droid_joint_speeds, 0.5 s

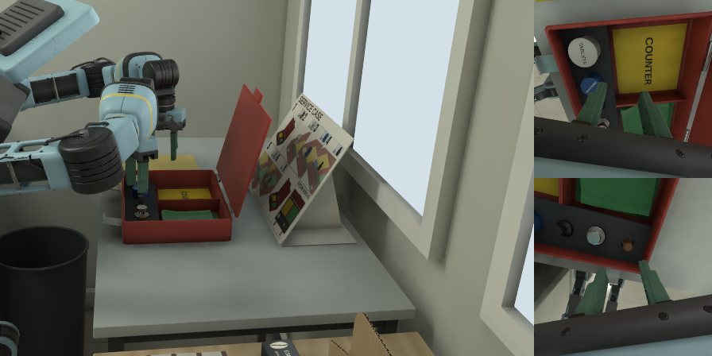R joints 133 24 -85 102 -78 98 53, 468 -65 970, 0 0 -100, 45 -89 0, 42. L joints 128 30 -79 94 95 -101 -42, 538 131 971, 4 -3 -100, 96 -29 5, 43. Torso joints 335. Base. Camera 440 -1477 1533, 21 91 -36, 98 -20 7

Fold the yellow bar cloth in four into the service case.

[0.00, -0.16, 0.06, -0.04, 0.00, 0.03, -0.51, 0.61, 0.01, 0.11, 0.03, 0.05, 0.05, -0.07, -0.15, 0.61, -0.005, 0.000, 0.000, 0.000]
